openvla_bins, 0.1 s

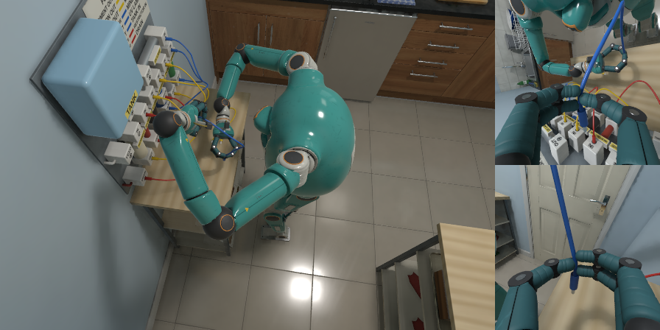R -93 -29 1285, 7 97 -25, -95 -1 -32, 0, tips 0 -11 130, 12 6 131, -12 5 131. L -152 -161 1038, 25 -23 94, -25 92 29, 0, tips 0 11 130, 12 -4 131, -12 -5 131. Base. Camera 2109, 0 -48 -88

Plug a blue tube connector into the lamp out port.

128 119 127 133 120 125 0 128 128 128 128 128 128 128 128 128 127 129 128 132 128 127 0 128 128 128 128 128 128 128 128 128 128 128 128
